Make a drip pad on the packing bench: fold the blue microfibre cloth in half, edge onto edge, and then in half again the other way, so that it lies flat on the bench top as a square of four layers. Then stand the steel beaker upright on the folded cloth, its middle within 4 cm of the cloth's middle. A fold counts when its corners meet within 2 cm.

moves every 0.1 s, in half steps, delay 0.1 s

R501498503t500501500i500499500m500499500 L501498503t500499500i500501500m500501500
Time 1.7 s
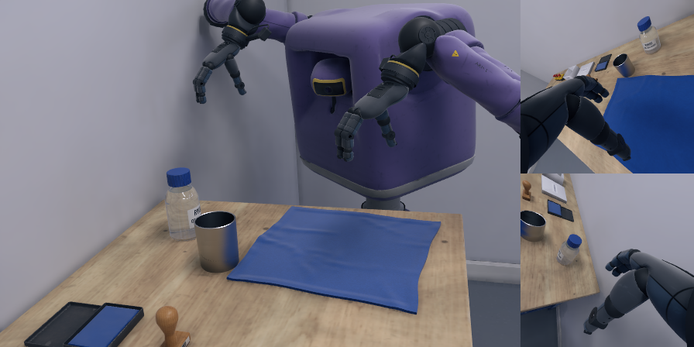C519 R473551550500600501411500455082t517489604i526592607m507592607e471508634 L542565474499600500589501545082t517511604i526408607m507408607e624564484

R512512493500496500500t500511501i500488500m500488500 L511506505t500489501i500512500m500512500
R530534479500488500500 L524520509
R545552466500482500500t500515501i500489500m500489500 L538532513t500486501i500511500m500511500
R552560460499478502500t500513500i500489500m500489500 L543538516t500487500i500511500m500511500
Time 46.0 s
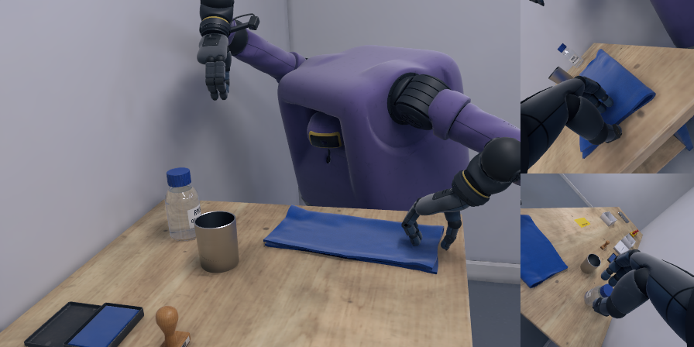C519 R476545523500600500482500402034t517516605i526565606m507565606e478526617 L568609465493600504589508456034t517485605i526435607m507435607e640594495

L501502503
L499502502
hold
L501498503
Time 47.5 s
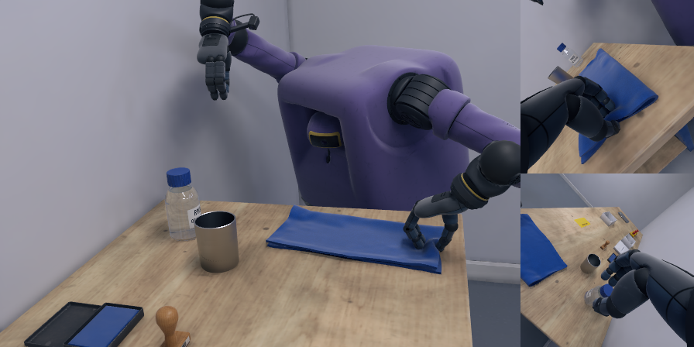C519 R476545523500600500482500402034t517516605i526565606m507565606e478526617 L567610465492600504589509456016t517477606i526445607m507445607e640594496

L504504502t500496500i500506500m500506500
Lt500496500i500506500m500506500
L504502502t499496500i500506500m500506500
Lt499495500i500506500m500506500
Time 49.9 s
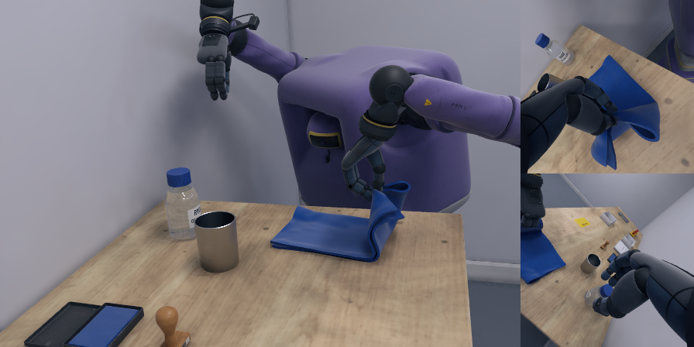C519 R476545523500600500482500402034t517516605i526565606m507565606e478526617 L539588479533593484584463459000t517468605i526454606m507454606e613558472

L421518542485500471500e380418483
L423530541487500472500e373436493
L427542539488500474500
L432548537489500477500
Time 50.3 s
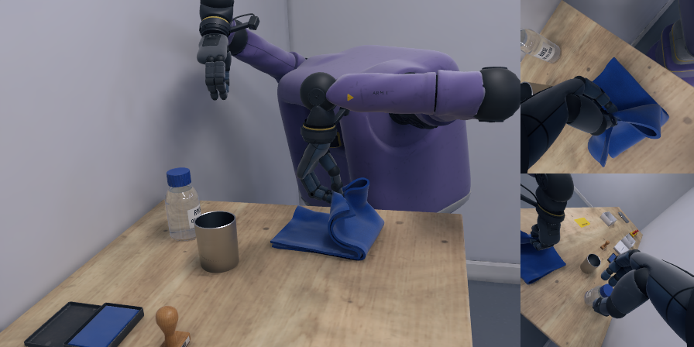C519 R476545523500600500482500402034t517516605i526565606m507565606e478525617 L523594487552582475573442464000t517468605i526455606m507455606e587543470

L446546530489500482500
L461538522493500488500
L481520513496500494500
L495504506
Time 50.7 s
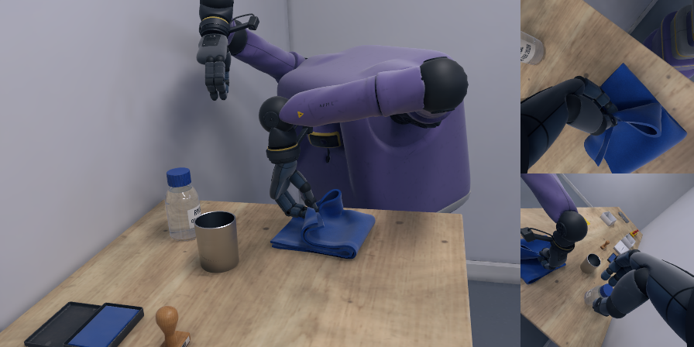C519 R476545523500600500482500402034t517516605i526565606m507565606e478525617 L514602492561574471566433468000t517469606i526455606m507455606e571540473

hold
hold
L494496508
L489496515
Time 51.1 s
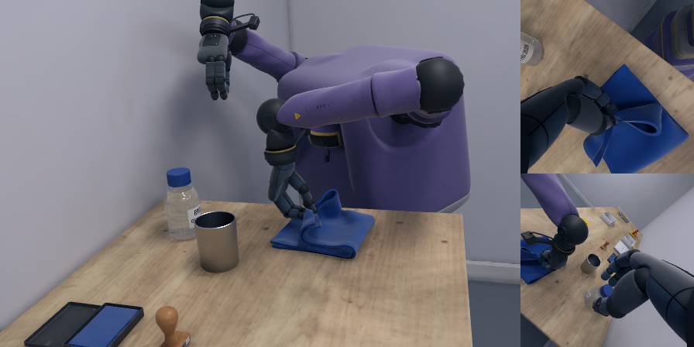C519 R476545523500600500482500402034t517516605i526565606m507565606e478525617 L514602492561574471567433468000t517469606i526455606m507455606e571540473

L492498512
hold
hold
L501496503
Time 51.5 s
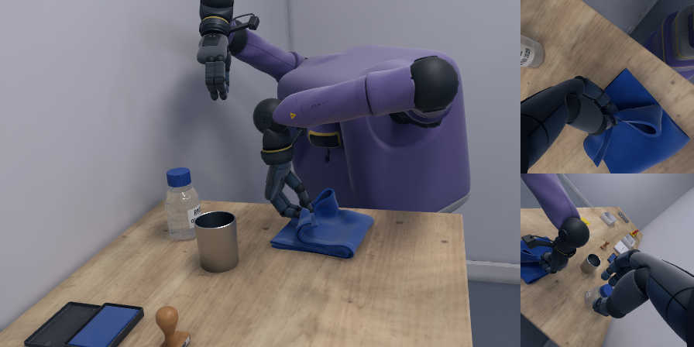C519 R476545523500600500482500402034t517516605i526565606m507565606e478525617 L512602493560574471567433468000t517469606i526455606m507455606e569540474

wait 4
Lt503472486i500517489m500509495
L500498504t502485494i500506496m500500499
L497498505501502503500t500506500i500489500m500487501
L495498506502502505500t500516500i500481500m500486500
L492498507504500511500t500518500i500481500m500482500
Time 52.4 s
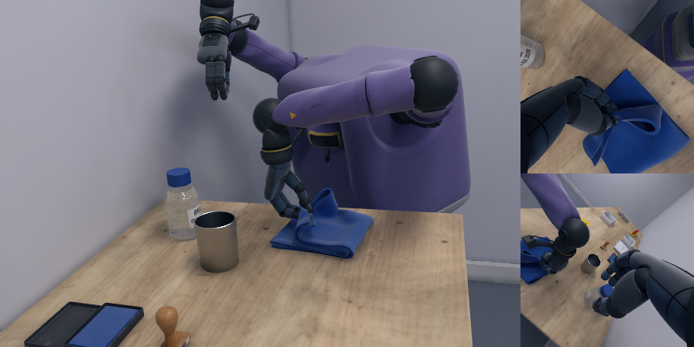C519 R476545523500600500482500402034t517516605i526565606m507565606e478525617 L511602494559575471567434467006t517470605i526448606m507448606e569540474

L489498508507500514500t500513500i500489500m500489500
L487498509509500519500t500505500i500496500m500496500
L484498510510500525500t500501500e522500495
L482498509513500528500
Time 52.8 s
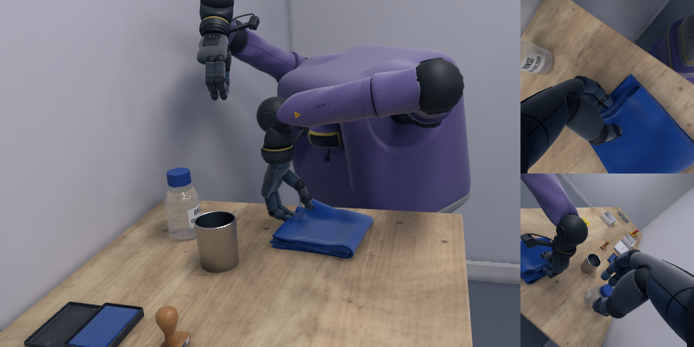C519 R476545523500600500482500402034t517516605i526565606m507565606e478525617 L508603495550583475575444463035t517485605i526435606m507435606e573541473

L482498511514500531500t500499500
L481500513516500532500
L481500513516500532500
L482500511514500531500
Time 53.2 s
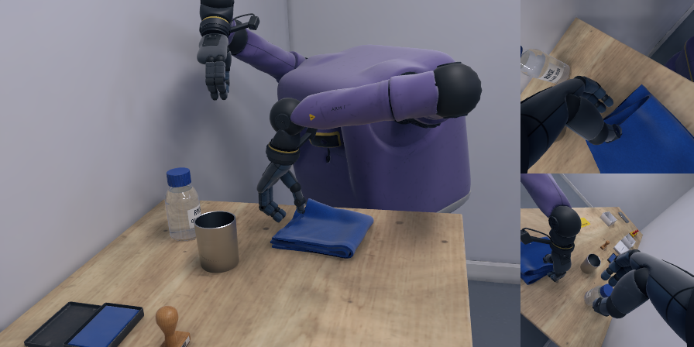C519 R476545523500600500482500402034t517516605i526565606m507565606e478525617 L503603497529594485585467458034t517485605i526435606m507435606e580544470

L482500514514500531500e524512496
L482492514515500529500
L486478511513500528500
L498454510510500520500
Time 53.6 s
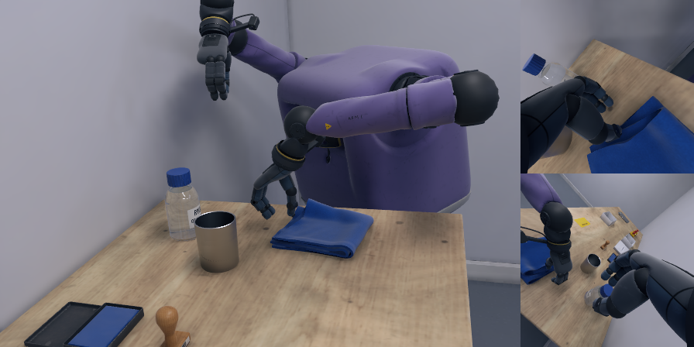C519 R476545523500600501482500402034t517516605i526565606m507565606e478525617 L499603500510599495589488456034t517484605i526435606m507435606e584546470

L515434511506500511500
L537438520
L556452526
L559466525
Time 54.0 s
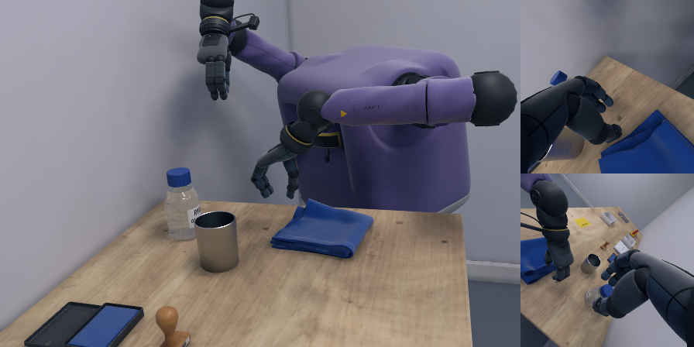C519 R476545523500600500482500402034t517516605i526565606m507565606e478525617 L502592502500600500590500456034t517484605i526435606m507435606e592547470

L550476521
L529486514
hold
hold
